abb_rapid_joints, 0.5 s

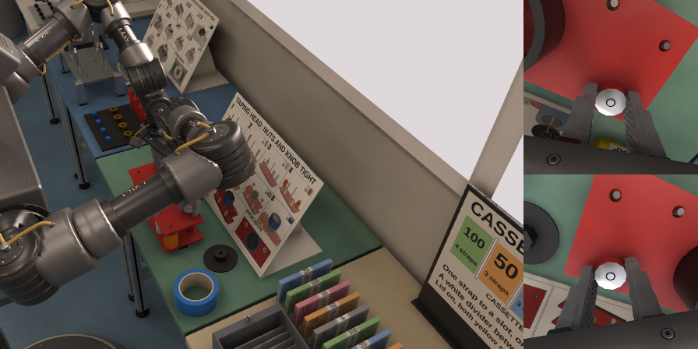R joints 107 3 -108 104 -69 13 155, 457 -22 101, 0 1 -100, -58 81 1, 28. L joints 119 19 -128 119 -53 11 -161, 456 168 100, 0 0 -100, -25 97 0, 27. Torso joints 691. Camera 105 -903 1064, 40 63 -66, 87 -49 6
T_ROB_R: MoveAbsJ [106.9,2.9,-107.8,104.1,-69.2,12.5,155.3], vmax, fine, tool0;
T_ROB_R: g_MoveTo 28.1;
T_ROB_L: MoveAbsJ [118.8,18.7,-128.3,119.3,-52.8,11.1,-160.8], vmax, fine, tool0;
T_ROB_L: g_MoveTo 26.7;
Set_torso [690.7];

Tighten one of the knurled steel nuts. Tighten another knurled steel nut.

T_ROB_R: MoveAbsJ [109.5,2.1,-111.6,104.5,-64.6,14.3,118.3], vmax, fine, tool0;
T_ROB_R: g_MoveTo 35.7;
T_ROB_L: MoveAbsJ [117.3,19.4,-125.8,119.0,-55.8,10.8,-123.4], vmax, fine, tool0;
T_ROB_L: g_MoveTo 41.7;
